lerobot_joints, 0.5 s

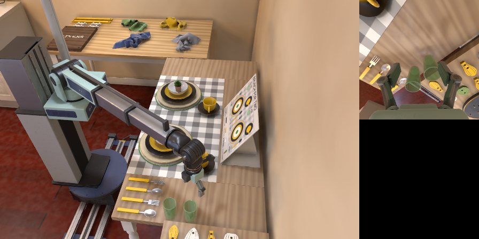R joints 36 93 210 210 0 -93 -83, 765 -510 133, 0 1 -100, 74 -67 0, 82. Torso joints 599. Camera 855 -1214 1181, -13 72 -68, 99 14 -4
{"j1.pos": 35.6, "j2.pos": 93.3, "j3.pos": 210.0, "j4.pos": 210.2, "j5.pos": 0.4, "j6.pos": -93.3, "j7.pos": -83.4, "grip.pos": 85, "t1.pos": 599.3}

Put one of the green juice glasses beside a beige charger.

{"j1.pos": 39.4, "j2.pos": 93.0, "j3.pos": 229.6, "j4.pos": 229.9, "j5.pos": 0.4, "j6.pos": -93.0, "j7.pos": -83.6, "grip.pos": 86, "t1.pos": 599.3}
